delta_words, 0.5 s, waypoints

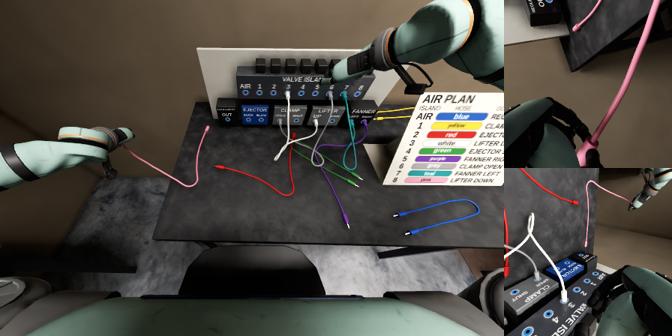R 216 239 421, 18 65 74, -97 25 1, 12, tips 14 22 90, 14 57 91, 5 36 62. L -429 408 363, -73 61 31, -50 -16 -85, 2, tips 14 -28 89, 16 -48 91, 6 -37 53. Base. Head 0 52. Camera 541, 0 84 54, 100 0 0

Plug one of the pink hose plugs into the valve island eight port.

R right 0 open 1t500500500i500500500m500500500 L right 1 near 2 tipaway 0 close 2t501495498i500507497m500500500 B500500500
